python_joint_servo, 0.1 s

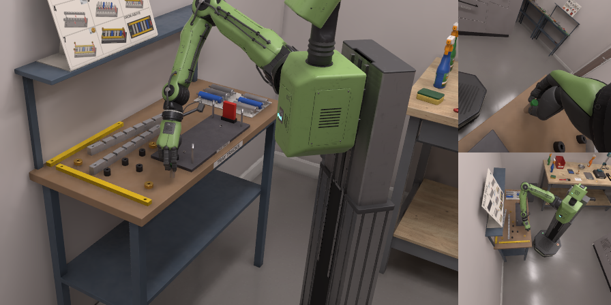R joints -50 121 120 10 68, 375 -260 53, -1 1 -100, 41 91 0, 6, tips 15 37 124, 24 59 126, 6 58 125, -10 42 57. Torso joints 714. Base. Camera 641 1253 964, -25 -84 -49, -97 26 5
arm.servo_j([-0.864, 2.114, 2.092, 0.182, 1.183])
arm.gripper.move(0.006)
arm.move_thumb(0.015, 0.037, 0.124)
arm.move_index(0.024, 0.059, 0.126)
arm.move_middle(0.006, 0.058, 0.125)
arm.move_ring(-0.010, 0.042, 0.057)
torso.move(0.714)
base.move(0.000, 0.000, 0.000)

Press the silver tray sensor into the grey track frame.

arm.servo_j([-0.866, 2.112, 2.092, 0.181, 1.179])
arm.gripper.move(0.000)
arm.move_thumb(0.019, 0.056, 0.117)
arm.move_index(0.022, 0.046, 0.121)
arm.move_middle(0.005, 0.050, 0.121)
arm.move_ring(-0.010, 0.042, 0.056)
torso.move(0.743)
base.move(0.000, 0.000, 0.001)
